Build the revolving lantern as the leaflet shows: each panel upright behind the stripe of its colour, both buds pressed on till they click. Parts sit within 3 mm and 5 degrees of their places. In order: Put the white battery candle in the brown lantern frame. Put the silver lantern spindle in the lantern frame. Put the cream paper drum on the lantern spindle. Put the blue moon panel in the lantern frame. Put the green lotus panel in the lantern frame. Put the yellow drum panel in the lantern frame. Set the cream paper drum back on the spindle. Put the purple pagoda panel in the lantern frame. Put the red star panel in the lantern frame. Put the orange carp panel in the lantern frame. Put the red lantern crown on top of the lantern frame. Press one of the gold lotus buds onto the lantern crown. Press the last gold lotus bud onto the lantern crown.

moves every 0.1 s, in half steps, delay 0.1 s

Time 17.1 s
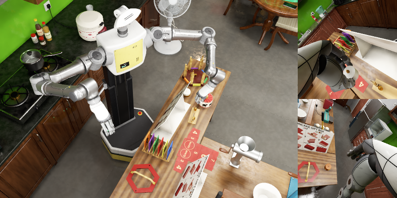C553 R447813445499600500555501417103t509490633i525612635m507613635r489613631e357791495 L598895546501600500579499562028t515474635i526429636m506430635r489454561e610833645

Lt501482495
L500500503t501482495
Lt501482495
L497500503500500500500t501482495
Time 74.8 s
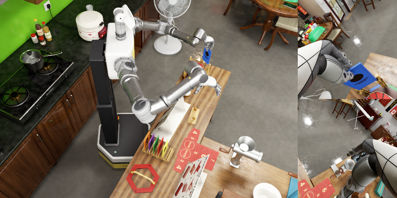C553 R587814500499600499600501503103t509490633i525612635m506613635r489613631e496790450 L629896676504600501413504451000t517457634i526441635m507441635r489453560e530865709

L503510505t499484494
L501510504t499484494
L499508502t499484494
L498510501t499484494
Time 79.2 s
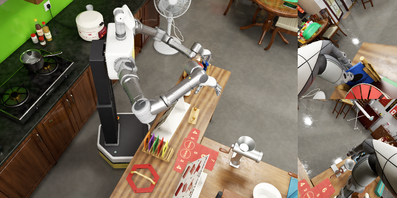C553 R587814500499600500600501503103t509490633i525612635m506613635r489613631e497790450 L630931676505600501413505451004t517459634i526439636m507439635r489453560e524878702

Lt499506500m500496500r500502505
Lt499504500i500497500r500503507
Lr500502507
L497486503r500501506
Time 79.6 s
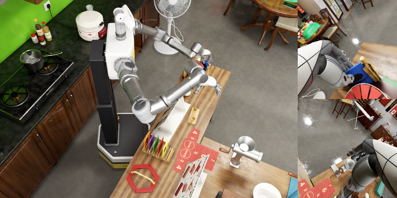C553 R587814500499600500600501503103t509490633i525612635m506613635r489613631e497790450 L630931676505600501413505451014t516464634i526434636m507435635r489456566e524878702

L496468505
L495444503
L492426493500502500500r500500501
L482418476499504502500
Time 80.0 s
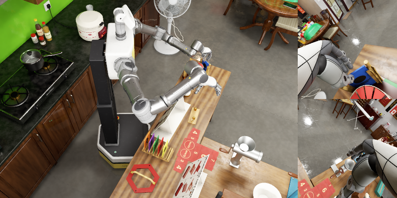C553 R587814500499600500600501503103t509490633i525612635m506613635r489613631e497790450 L629924676505600501413505451014t516464634i526434636m507435635r489456571e524877704

L472420454499508502500e515478507
L465432435499510502500e515484498
L458444425501512502500
L455456420501514502500
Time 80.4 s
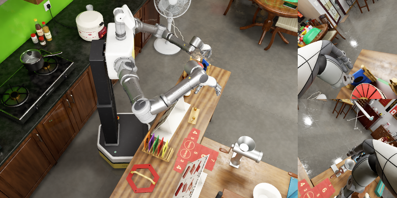C553 R587813500499600499600501503103t509490633i525612635m507613635r489613631e497790450 L624909666505600501410505456014t516464634i526434636m507435635r489457571e526873706

L456458418499514504500
L456458418499514504500
L456456418499514504500e525496472
L459460423499512502500e526494470
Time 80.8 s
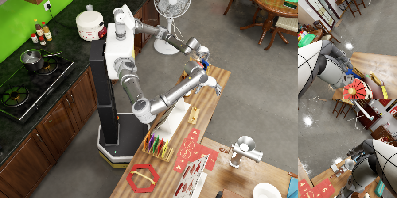C553 R587814500499600500600501503103t509490633i525612635m506613635r489613631e497790450 L615900649504600500406504465014t516464634i526434636m507435635r489457571e528874702

L463462430499512502500
L473474450
L486486477499504502500
hold
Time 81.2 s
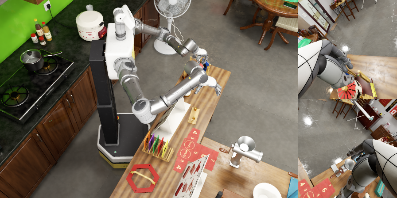C553 R587814500499600500600501503103t509490633i525612635m506613635r489613631e497790450 L609894636503600500404503472014t516464634i526434636m507435635r489457571e532874697

hold
hold
hold
B499499499
